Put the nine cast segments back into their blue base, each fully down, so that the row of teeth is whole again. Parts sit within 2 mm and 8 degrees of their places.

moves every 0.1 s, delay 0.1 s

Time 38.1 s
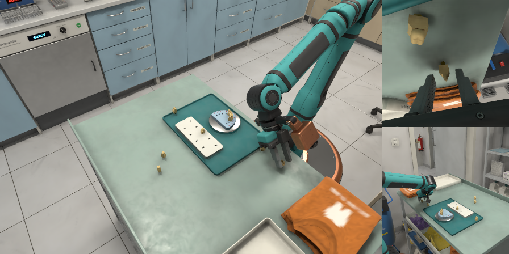C546 R580680376535579449583499556033

hold
R501500501
hold
R500499500500500500467
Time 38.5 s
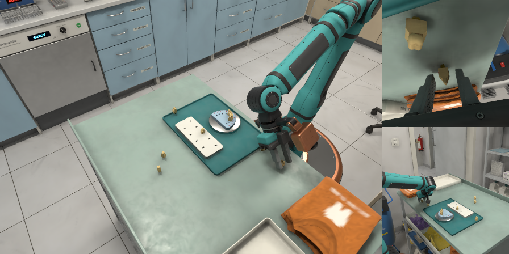C546 R580681376535579449583499556033

hold
hold
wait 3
R501498501
R501495501
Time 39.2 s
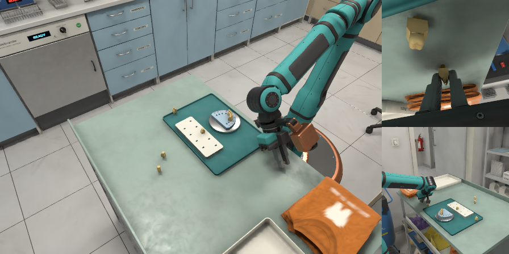C546 R580681376535579449583499556014

R501490501
R501485501
R500482501
R501482501
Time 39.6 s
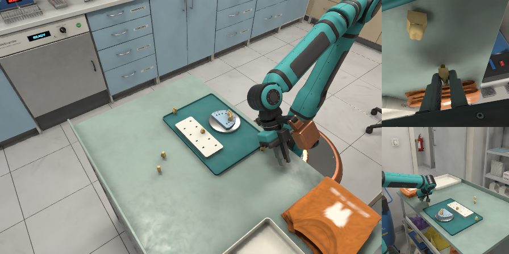C546 R580678376535579449583499556014

R500485501
hold
hold
R501499500
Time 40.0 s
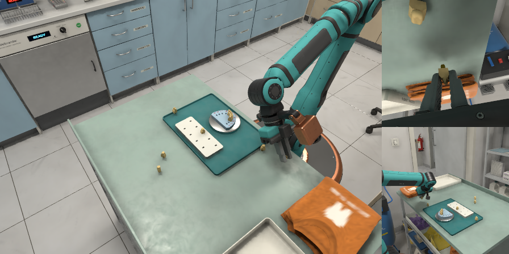C546 R580673376535579449583499556014

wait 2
R501499501
R500498502
R497491505499503501500
R493483510499507501500
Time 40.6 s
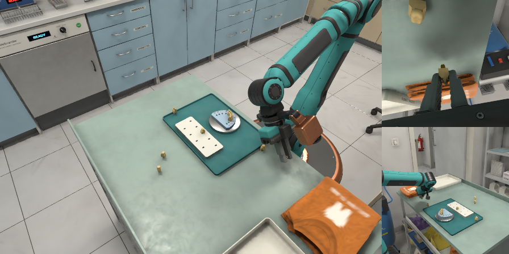C546 R580673376535579449583499556014

R486478520500517500500
R480478528500527500500
R476482533500535500500
R474486534500539501500
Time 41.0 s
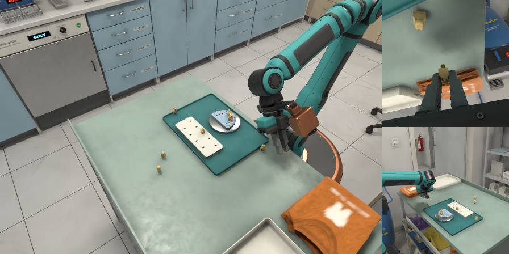C546 R574667382524578443593499538014

R474490534500540501500
R473492534500541501500
R474493534500541501500
R474494534501541501500
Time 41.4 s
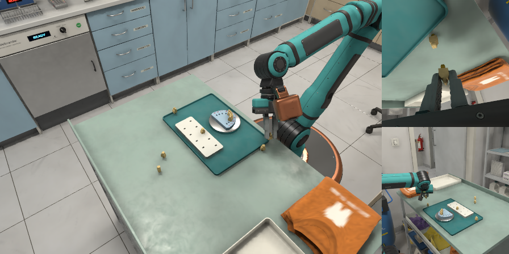C546 R566664394496578438600499492014

R474495534501541501500
R474496533500540501500
R475497533500540501500
R475498532500539501500
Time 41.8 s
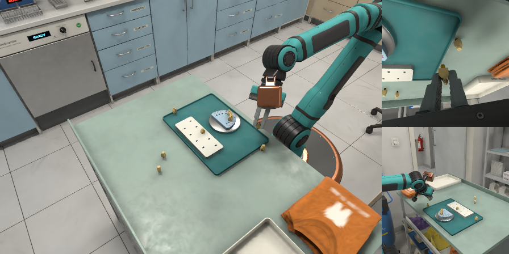C546 R557662405469579447585499448014

R476498531501538501500
R476499531501537501500
R476499531501537501500
R476500531500538501500
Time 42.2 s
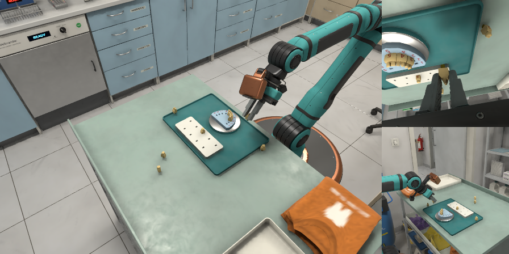C546 R549662415449579465555499416014

R475501532500539501500
R475502533501539500500
R475503533501538500500
R476504531501535500500
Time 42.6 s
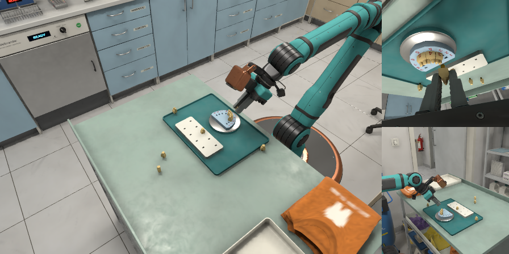C546 R542662425440579487519498402014

R481507525501527501500
R486509518501518501500
R493508510
hold
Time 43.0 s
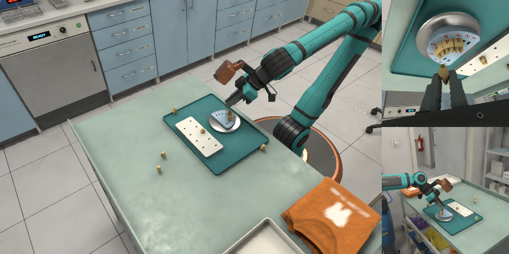C546 R534665434439579509483499401014

R499501501
hold
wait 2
R500502500500501499500
R500505500
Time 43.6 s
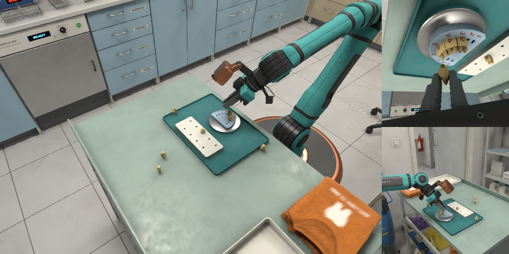C546 R534666435439579510482499402014

R500510500
R500512500
R500513501
R500513501
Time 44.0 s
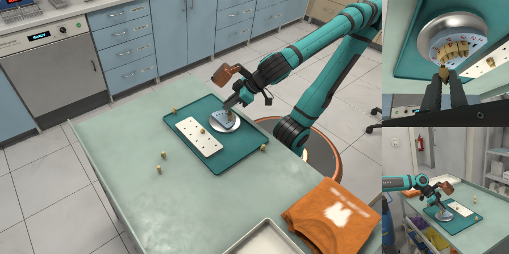C546 R534669435440579511481499402014

R500511501
R501510500
R501508500
R501508500
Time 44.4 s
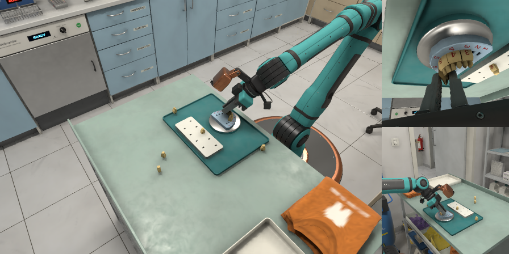C546 R534673435440579511481499402014

hold
hold
hold
R500501501500500500515
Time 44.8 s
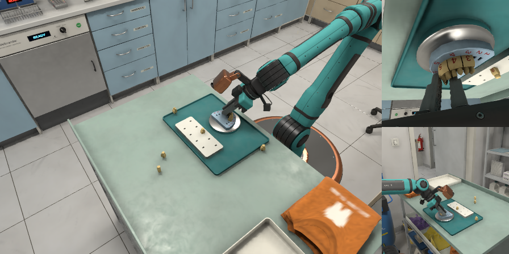C546 R534675435439579511481499402014

R500501501500500500504
hold
hold
hold
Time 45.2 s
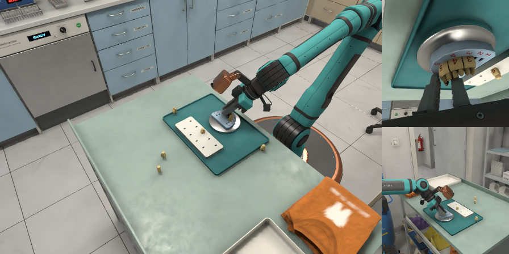C546 R534675435439579511481499402018

hold
R500496500
R500489500
R499481500500499500500
R496475501500496500500
R491476502500491500515
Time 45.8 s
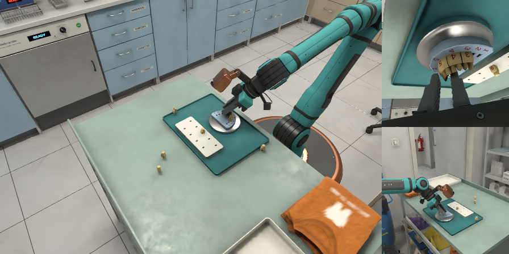C546 R533671435439579511482499402018

R486481503500483500500
R483489503500478500500
R482493503500476501500
R483495502500476501500
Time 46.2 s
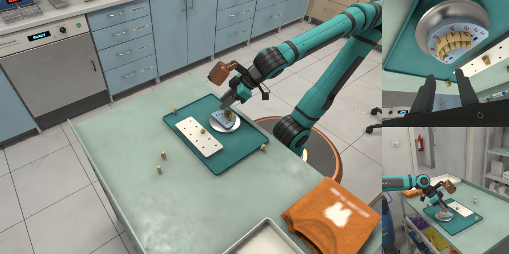C546 R530666435439579501497499400033

R485497502500477500500
R486498503500477500500
R486498503500477500500
R485498503500477501500
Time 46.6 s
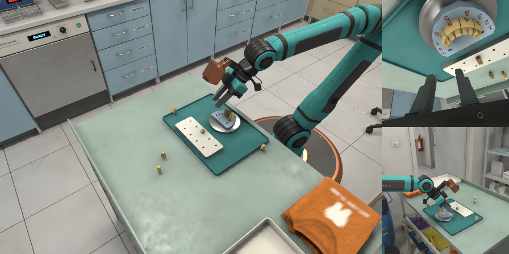C546 R524665436442579482528499404033

R484498503500476501500
R483499503500474501500
R482500503500472500500
R481501503500469500500
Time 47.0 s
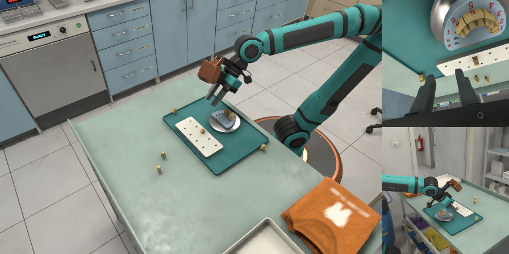C546 R518664437448579467554500416033

R479501504500465500500
R477501504500463500500
R476502505499461500500
R476503505499461500500
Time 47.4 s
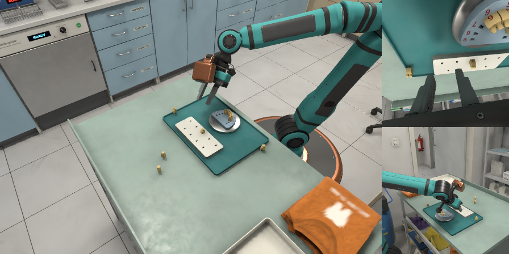C546 R512665438463579451579500439033

R476503505499460500500
R476503505500460500500
R475504505500460500500
R475506505501460500500
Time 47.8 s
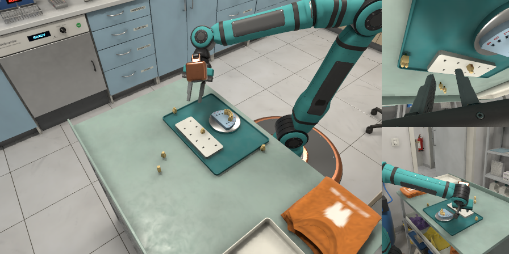C546 R504666439488578439598500481033

R474507505500460499500
R474508505501461499500
R474508505500464499500
R476509505500470500500
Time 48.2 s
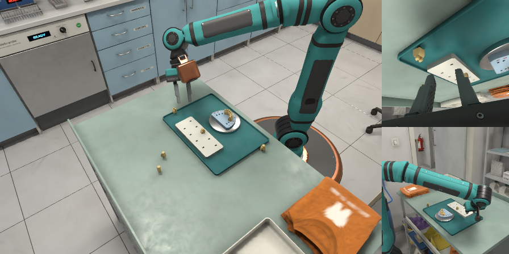C546 R493669441520579441595501532033

R479509504500478500500
R485508503500486500500
hold
hold
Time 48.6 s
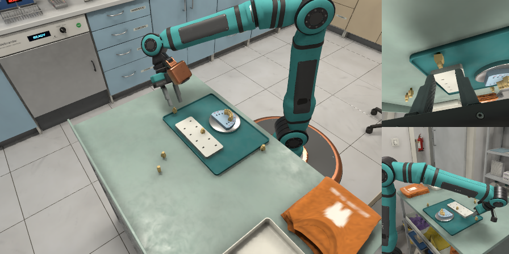C546 R486672442533579448584501554033

hold
R501499500501500500500
R501499500
hold
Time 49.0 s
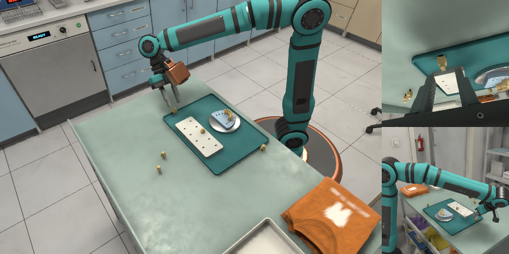C546 R486672442534579449583500556033

R501498500500500500500
R501499500500499500500
R500499499500497499500
R500502498500496499500
R501506497
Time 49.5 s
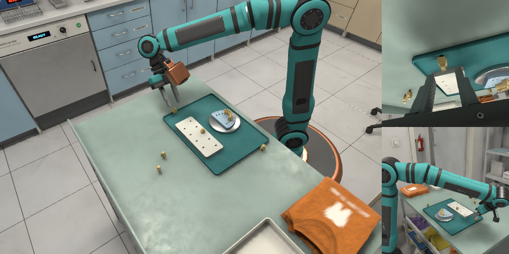C546 R485672442536579450582500558033

R503510497500498500500
R505513496
R505513496
R504512496
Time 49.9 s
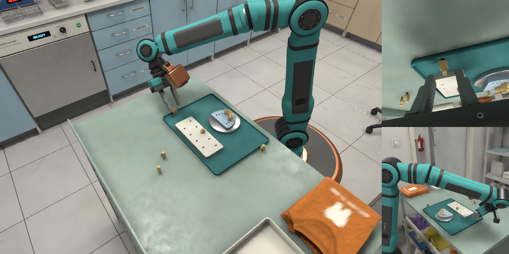C546 R486676441537578451580499560033

R503509497
R502506498
R502503498
hold
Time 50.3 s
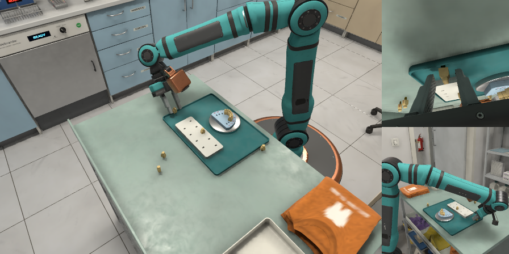C546 R487680440537578451580499560033

hold
hold
R501498500500500500467
hold
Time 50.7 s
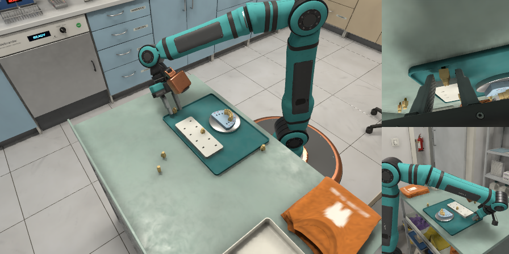C546 R487680440537578451580499560033

hold
hold
R502497500
R502495500
R501490500
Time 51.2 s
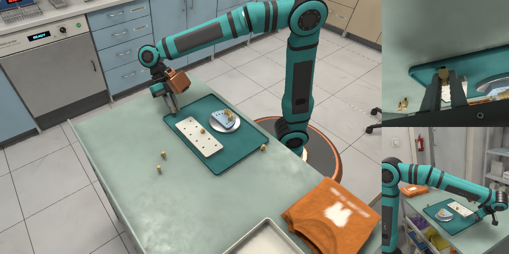C546 R487680440538578451580499560013

R501485500
R501482500
R502481500
R502485500
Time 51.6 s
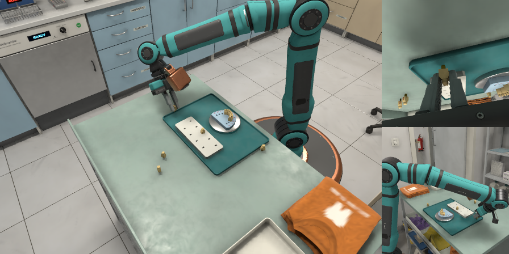C546 R487675440537578451580499560013

hold
hold
R501498500
hold
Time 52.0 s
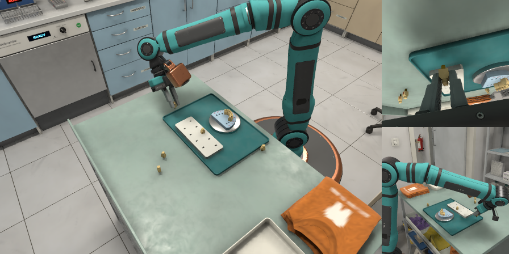C546 R487672440538578451580499560013

hold
hold
hold
hold
R502498499
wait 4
R504490500500503500500
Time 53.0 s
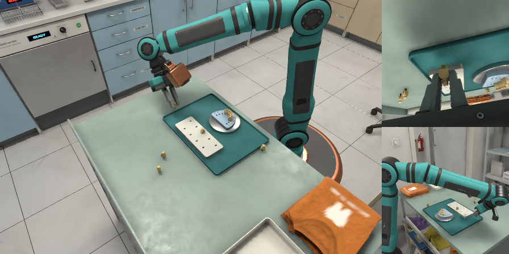C546 R487672440538578451580499560013

R509481499500507500500
R517474498500517501500
R524475496500526501500
R529479495500534501500
